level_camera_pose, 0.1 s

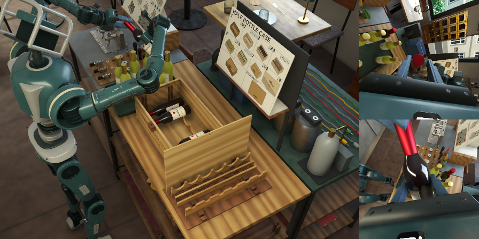R -176 1073 1577, -45 75 49, 57 -18 80, 57. L -252 1002 1610, 81 43 39, 55 -79 -27, 40. Base. Camera 1483, 0 72 70, 100 0 0
R456768644455575549557482580057 L437750653581543539555421473040 B500500500

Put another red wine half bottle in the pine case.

R457769643455575549556482580047 L436750652581544539556421473040
